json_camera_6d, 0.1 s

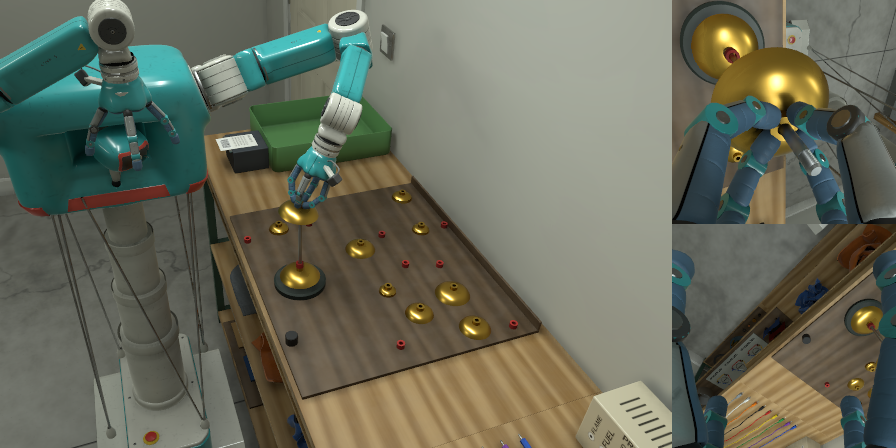R -360 -142 1082, -4 80 60, 94 -18 29, 126, tips 0 -73 123, 72 0 123, 0 72 123, -72 0 123. L -76 -50 1326, -40 81 42, -35 29 -89, 11, tips 0 12 124, 12 0 122, 0 -13 121, -13 0 123. Base. Camera 998, 3 -80 -60
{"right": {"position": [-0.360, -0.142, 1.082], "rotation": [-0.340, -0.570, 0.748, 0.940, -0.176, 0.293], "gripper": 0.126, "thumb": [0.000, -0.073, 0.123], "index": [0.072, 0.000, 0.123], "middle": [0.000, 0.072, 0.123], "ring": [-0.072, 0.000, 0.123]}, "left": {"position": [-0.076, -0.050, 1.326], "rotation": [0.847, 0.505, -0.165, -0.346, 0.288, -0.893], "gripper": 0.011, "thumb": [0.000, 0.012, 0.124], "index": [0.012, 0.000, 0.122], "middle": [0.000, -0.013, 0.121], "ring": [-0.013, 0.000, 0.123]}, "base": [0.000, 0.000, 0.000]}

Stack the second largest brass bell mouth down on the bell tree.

{"right": {"position": [-0.360, -0.141, 1.082], "rotation": [-0.340, -0.571, 0.748, 0.940, -0.176, 0.293], "gripper": 0.126, "thumb": [0.000, -0.073, 0.123], "index": [0.072, 0.000, 0.123], "middle": [0.000, 0.072, 0.123], "ring": [-0.072, 0.000, 0.123]}, "left": {"position": [-0.077, -0.022, 1.346], "rotation": [0.816, 0.563, -0.133, -0.315, 0.240, -0.918], "gripper": 0.000, "thumb": [0.000, 0.001, 0.119], "index": [0.000, 0.000, 0.116], "middle": [0.000, -0.004, 0.118], "ring": [0.002, 0.000, 0.114]}, "base": [0.000, 0.000, 0.000]}
